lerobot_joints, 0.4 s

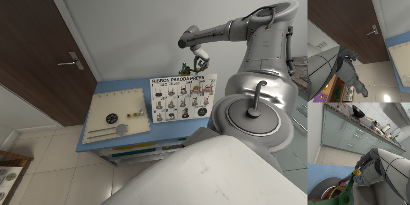R joints 84 91 -104 90 93 -100 160, 476 -689 223, 1 1 -100, -85 -53 -1, 20, tips 16 33 134, 26 70 136, 6 68 134, -11 47 60. L joints 62 69 -19 124 75 -106 57, 583 314 464, 0 0 -100, -100 0 0, 104, tips 9 10 133, 25 -112 135, 7 -113 135, -11 -113 131. Torso joints 748. Base. Head -35 50. Camera 119 -44 641, 52 -37 -77, -57 -82 0
{"right_j1.pos": 84.4, "right_j2.pos": 90.7, "right_j3.pos": -104.0, "right_j4.pos": 89.8, "right_j5.pos": 93.3, "right_j6.pos": -100.5, "right_j7.pos": 159.6, "right_grip.pos": 19, "right_thumb_x.pos": 15.6, "right_thumb_y.pos": 32.9, "right_thumb_z.pos": 134.5, "right_index_x.pos": 25.8, "right_index_y.pos": 70.1, "right_index_z.pos": 136.1, "right_middle_x.pos": 6.2, "right_middle_y.pos": 67.7, "right_middle_z.pos": 134.4, "right_ring_x.pos": -10.8, "right_ring_y.pos": 47.1, "right_ring_z.pos": 60.3, "left_j1.pos": 61.8, "left_j2.pos": 69.2, "left_j3.pos": -18.7, "left_j4.pos": 124.2, "left_j5.pos": 75.0, "left_j6.pos": -106.4, "left_j7.pos": 56.8, "left_grip.pos": 100, "left_thumb_x.pos": 8.8, "left_thumb_y.pos": 9.9, "left_thumb_z.pos": 133.1, "left_index_x.pos": 24.9, "left_index_y.pos": -112.5, "left_index_z.pos": 134.8, "left_middle_x.pos": 6.5, "left_middle_y.pos": -112.6, "left_middle_z.pos": 135.3, "left_ring_x.pos": -11.3, "left_ring_y.pos": -113.2, "left_ring_z.pos": 131.3, "t1.pos": 747.6, "forward.pos": 0.0, "left.pos": 0.0, "turn_left.pos": 0.0, "pan.pos": -35.0, "tilt.pos": 50.4}

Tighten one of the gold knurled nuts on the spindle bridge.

{"right_j1.pos": 84.6, "right_j2.pos": 85.7, "right_j3.pos": -104.9, "right_j4.pos": 76.9, "right_j5.pos": 105.7, "right_j6.pos": -105.3, "right_j7.pos": 171.9, "right_grip.pos": 22, "right_thumb_x.pos": 15.4, "right_thumb_y.pos": 30.7, "right_thumb_z.pos": 134.8, "right_index_x.pos": 26.0, "right_index_y.pos": 71.5, "right_index_z.pos": 135.4, "right_middle_x.pos": 6.2, "right_middle_y.pos": 69.5, "right_middle_z.pos": 134.2, "right_ring_x.pos": -10.8, "right_ring_y.pos": 47.2, "right_ring_z.pos": 60.3, "left_j1.pos": 61.8, "left_j2.pos": 69.2, "left_j3.pos": -18.7, "left_j4.pos": 124.2, "left_j5.pos": 75.1, "left_j6.pos": -106.4, "left_j7.pos": 56.8, "left_grip.pos": 100, "left_thumb_x.pos": 8.8, "left_thumb_y.pos": 9.9, "left_thumb_z.pos": 133.1, "left_index_x.pos": 24.9, "left_index_y.pos": -112.5, "left_index_z.pos": 134.8, "left_middle_x.pos": 6.5, "left_middle_y.pos": -112.6, "left_middle_z.pos": 135.3, "left_ring_x.pos": -11.3, "left_ring_y.pos": -113.2, "left_ring_z.pos": 131.3, "t1.pos": 747.7, "forward.pos": 0.0, "left.pos": 0.0, "turn_left.pos": 0.0, "pan.pos": -34.9, "tilt.pos": 50.4}
